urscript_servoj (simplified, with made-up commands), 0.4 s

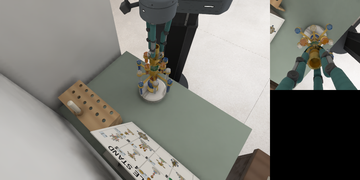R joints -39 78 12 126 -13 49 167, 394 -74 307, 0 0 -100, -62 -78 0, 31. Torso joints 879. Base. Camera 792 -32 706, -48 -17 -86, -21 97 -7
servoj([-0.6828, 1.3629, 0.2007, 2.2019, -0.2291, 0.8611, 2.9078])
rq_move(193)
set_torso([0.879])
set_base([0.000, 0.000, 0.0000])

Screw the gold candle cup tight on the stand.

servoj([-0.6817, 1.3607, 0.2008, 2.2001, -0.2323, 0.8671, 2.9147])
rq_move(165)
set_base([0.000, 0.000, 0.0003])
